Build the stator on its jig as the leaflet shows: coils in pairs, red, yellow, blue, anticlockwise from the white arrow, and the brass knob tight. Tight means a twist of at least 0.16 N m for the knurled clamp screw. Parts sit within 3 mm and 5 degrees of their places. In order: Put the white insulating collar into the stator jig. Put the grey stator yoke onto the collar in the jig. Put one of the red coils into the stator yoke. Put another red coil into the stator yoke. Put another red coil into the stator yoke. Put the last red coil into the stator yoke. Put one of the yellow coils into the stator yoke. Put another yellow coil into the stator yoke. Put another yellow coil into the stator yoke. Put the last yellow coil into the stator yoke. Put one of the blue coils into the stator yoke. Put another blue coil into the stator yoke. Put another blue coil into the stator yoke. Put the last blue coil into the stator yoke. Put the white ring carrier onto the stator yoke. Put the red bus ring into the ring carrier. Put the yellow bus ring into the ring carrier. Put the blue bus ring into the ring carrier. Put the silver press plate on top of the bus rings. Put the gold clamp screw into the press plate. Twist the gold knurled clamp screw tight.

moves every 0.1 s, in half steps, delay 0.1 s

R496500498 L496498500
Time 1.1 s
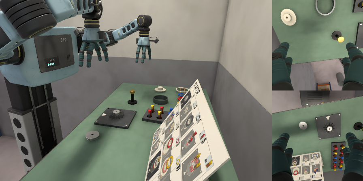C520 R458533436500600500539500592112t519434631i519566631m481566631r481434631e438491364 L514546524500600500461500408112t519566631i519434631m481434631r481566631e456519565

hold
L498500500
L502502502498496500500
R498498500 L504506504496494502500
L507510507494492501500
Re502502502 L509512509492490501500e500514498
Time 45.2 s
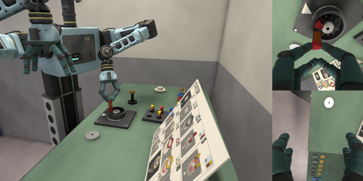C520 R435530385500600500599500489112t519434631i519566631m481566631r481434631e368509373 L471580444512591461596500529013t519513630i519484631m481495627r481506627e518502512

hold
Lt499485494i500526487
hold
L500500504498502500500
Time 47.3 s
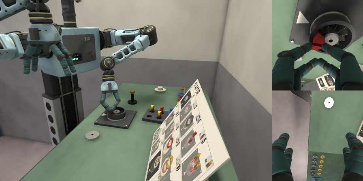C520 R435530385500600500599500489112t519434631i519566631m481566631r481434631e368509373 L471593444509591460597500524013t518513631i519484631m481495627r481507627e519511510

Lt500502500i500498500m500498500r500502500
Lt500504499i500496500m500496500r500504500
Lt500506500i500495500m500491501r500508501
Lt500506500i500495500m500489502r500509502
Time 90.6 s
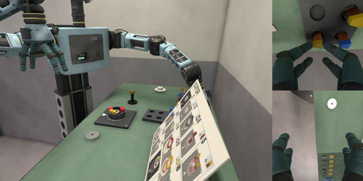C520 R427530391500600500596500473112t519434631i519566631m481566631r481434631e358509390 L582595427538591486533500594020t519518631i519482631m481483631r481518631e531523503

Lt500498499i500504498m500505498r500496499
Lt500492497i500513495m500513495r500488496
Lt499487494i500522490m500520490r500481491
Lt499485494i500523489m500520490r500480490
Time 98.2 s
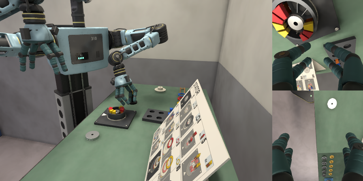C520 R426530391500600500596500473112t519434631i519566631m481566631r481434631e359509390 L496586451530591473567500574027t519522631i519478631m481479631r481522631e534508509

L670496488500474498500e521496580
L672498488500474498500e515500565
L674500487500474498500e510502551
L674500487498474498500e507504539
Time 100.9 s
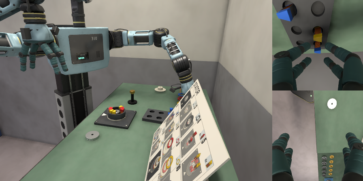C520 R427530392500600500596500473112t519434631i519566631m481566631r481434631e358509390 L574590444538591487532500595027t519522631i519478631m481478631r481522631e539514523

L498534502t500496500i500505500m500504500r500495500e499516492
Re504498500 L498526502e499512492
Li500505500
Lt500496500i500505500m500504500r500495500
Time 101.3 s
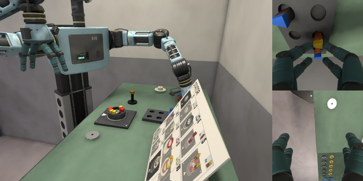C520 R427530391500600500596500473112t519434631i519566631m481566631r481434631e358509390 L574595444538591487532500595021t519519631i519482631m481481631r481518631e538516521

Lt500496500i500504500m500504500r500496500
hold
L500500502t500498499i500505498m500503499r500496499
Lt500493497i500515494m500511496r500488495
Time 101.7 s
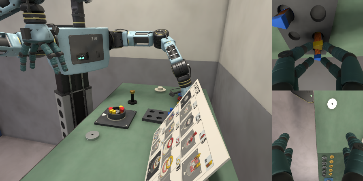C520 R427530392500600500596500473112t519434631i519566631m481566631r481434631e358509390 L574595444538591487532500595016t519516631i519484632m481485631r481514631e538516521

Lt500487494i500523489m500519491r500480490
L498498502t500485494i500524488m500519491r500481490
L498484502t500484494i500524488m500514493r500486493
L498466504
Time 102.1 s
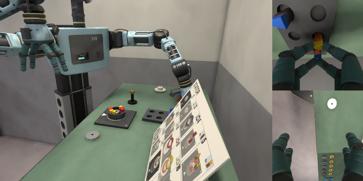C520 R427530391500600500596500473112t519434631i519566631m481566631r481434631e358509390 L574595444538591487532500595013t519515630i519486631m481493627r481505627e538516521

L498440504
L492420503
L465416505
L433426510500498500500
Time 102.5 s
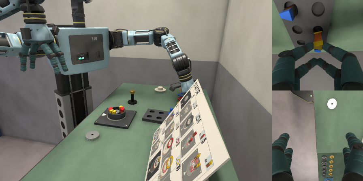C520 R427530392500600500596500473112t519434631i519566631m481566631r481434631e358509390 L574586444538591487532500595013t519515630i519486631m481493627r481504627e539513523

L390450517e498462520
L358468520500496500500
L338484522
L325492525502494500500
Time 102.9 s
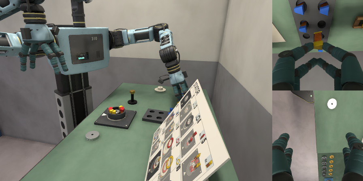C520 R427530392500600500596500473112t519434631i519566631m481566631r481434631e358508390 L560578446539591487531500595013t519515630i519486631m481493627r481504627e538507527

L323496525e492482471
L321498525502494500500e488486451
L321500525e483486436
L321500525500496502500e478490424
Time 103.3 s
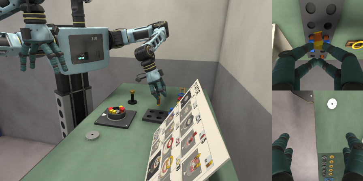C520 R427530392500600500596500473112t519434631i519566631m481566631r481434631e358509390 L533577449540591488529500596013t519515630i519486631m481493627r481504627e537504524

L321498527500496502500e469488411
L323500527502494502500
L333504526
L347510523502496502500
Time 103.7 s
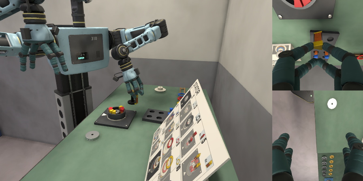C520 R427530391500600500596500473112t519434631i519566631m481566631r481434631e358508390 L505577453540591489526500596013t519515630i519486631m481493627r481504627e533502511

L384516518
L420520515500498502500
L455518510
hold
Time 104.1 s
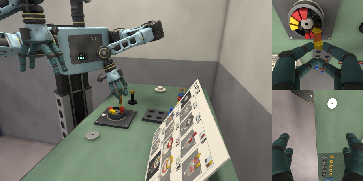C520 R426530391500600500596500473112t519434631i519566631m481566631r481434631e358508390 L484579455540591490525500597013t519515630i519486631m481493627r481504627e526504497

hold
hold
hold
hold
L500508504
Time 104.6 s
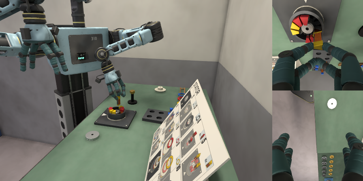C520 R427530391500600500596500473112t519434631i519566631m481566631r481434631e358508390 L482581456540591490524500597013t519515630i519486631m481493627r481504627e524505494

L500518504
L500530502
L500538502
L500542502
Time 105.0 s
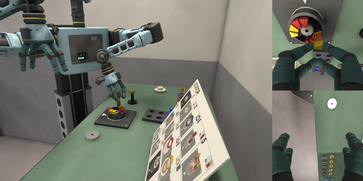C520 R427530391500600500596500473112t519434631i519566631m481566631r481434631e358508390 L482584456540591490524500597013t519515630i519486631m481493627r481504627e524506494

L500544502
L500540504500502500500
L500534504
L498522504
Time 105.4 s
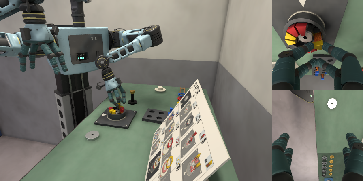C520 R427530391500600500596500473112t519434631i519566631m481566631r481434631e358508390 L482591456540591491525499597013t519515630i519486631m481493627r481504627e524510492

hold
hold
hold
hold
Lt500492497i500513495m500507497r500494497
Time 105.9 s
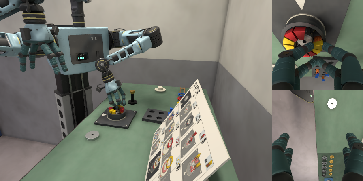C520 R427530391500600500596500473112t519434631i519566631m481566631r481434631e358508390 L482593456540591490525499597013t519515630i519486631m481493627r481504627e523512492

L500498502t501500500i500499500m500499500r500499500
Lt500502500i500498500m500498500r500502500
Lt500504500i500496500m500496500r500504500
Lt499504500m500497500r500504500
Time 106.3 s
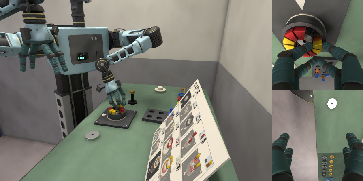C520 R427530391500600500596500473112t519434631i519566631m481566631r481434631e358508390 L482593456540591490525499597017t519517631i519483631m481491628r481506628e523512492

Lt500503500i500497500m500497500
Lt500501500m500494502r500509502
Li500498500m500493503r500510503
Lt500501501m500492503r500510503
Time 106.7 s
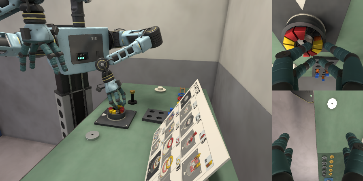C520 R427530391500600500596500473112t519434631i519566631m481566631r481434631e358508390 L482593456540591490525499597024t519520630i519480631m481487629r481512628e523512492

Lr500507502
Lm500496501
L502500504
Lt499500500e500490500
